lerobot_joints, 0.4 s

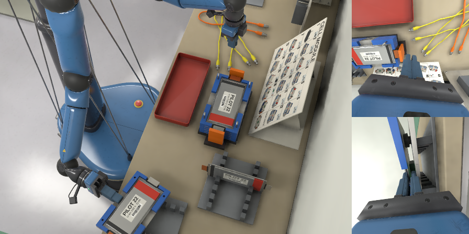R joints 85 1 54 -78 73 -37, 319 -558 69, 96 -27 -1, -1 0 -100, 9. L joints -14 19 96 0 -113 -1, 535 100 198, 5 -1 -100, 27 96 0, 4. Torso joints 802. Base. Camera 704 -1035 1677, -16 46 -87, 95 31 -2
{"right_j1.pos": 85.1, "right_j2.pos": 1.1, "right_j3.pos": 53.6, "right_j4.pos": -78.0, "right_j5.pos": 73.0, "right_j6.pos": -37.2, "right_grip.pos": 10, "left_j1.pos": -14.3, "left_j2.pos": 19.5, "left_j3.pos": 96.3, "left_j4.pos": -0.1, "left_j5.pos": -112.8, "left_j6.pos": -1.4, "left_grip.pos": 4, "t1.pos": 802.0, "forward.pos": 0.0, "left.pos": 0.0, "turn_left.pos": 0.0}

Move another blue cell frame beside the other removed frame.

{"right_j1.pos": 90.5, "right_j2.pos": -0.3, "right_j3.pos": 55.0, "right_j4.pos": -81.0, "right_j5.pos": 77.6, "right_j6.pos": -36.3, "right_grip.pos": 10, "left_j1.pos": -14.3, "left_j2.pos": 19.5, "left_j3.pos": 96.3, "left_j4.pos": -0.1, "left_j5.pos": -112.8, "left_j6.pos": -1.4, "left_grip.pos": 7, "t1.pos": 802.0, "forward.pos": 0.1, "left.pos": 0.1, "turn_left.pos": 0.0}
